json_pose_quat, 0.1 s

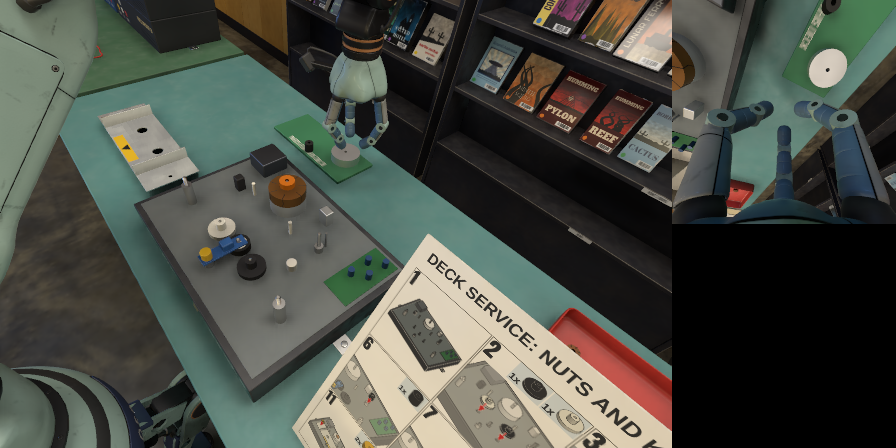R 551 71 919, 0 0 -100, 99 -13 0, 28, tips 0 -23 147, 19 11 147, -19 11 147. Base. Camera 138 -286 1295, 49 45 -75, 72 -69 6
{"arm": {"position": [0.551, 0.071, 0.919], "rotation": [0.001, 0.751, 0.660, -0.002], "gripper": 0.028, "thumb": [0.000, -0.023, 0.147], "index": [0.019, 0.011, 0.147], "middle": [-0.019, 0.011, 0.147]}, "base": [0.000, 0.000, 0.000]}

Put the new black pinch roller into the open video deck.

{"arm": {"position": [0.555, 0.116, 0.915], "rotation": [-0.003, 0.739, 0.673, -0.002], "gripper": 0.029, "index": [0.019, 0.011, 0.146], "middle": [-0.019, 0.012, 0.147]}}
